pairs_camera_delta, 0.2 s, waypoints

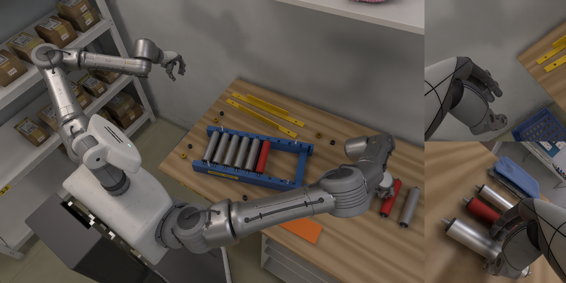R 613 178 1117, 12 58 80, 80 42 -43, 41, tips 14 23 134, 26 79 135, 7 80 135, -11 44 71. L -158 -301 1335, 12 58 81, -60 69 -41, 30, tips 15 -27 134, 26 -74 135, 7 -74 135, -11 -43 71. Base. Camera 1103, -12 -58 -80

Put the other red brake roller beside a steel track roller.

R: position x=-2 y=-10 z=-12 rotation rx=+0.1 ry=-0.1 rz=+0.0 grip=+1 thumb thumb_x=+0 thumb_y=+0 thumb_z=+0 index index_x=+0 index_y=+0 index_z=+0 middle middle_x=-1 middle_y=+0 middle_z=+0 ring ring_x=+0 ring_y=+0 ring_z=+0 | L: position x=+0 y=+0 z=+0 grip=+1 thumb thumb_x=+0 thumb_y=+0 thumb_z=-1 middle middle_x=+0 middle_y=+0 middle_z=+0 ring ring_x=+0 ring_y=-1 ring_z=-1 | base forward=+0 left=+0 turn_left=+0.0
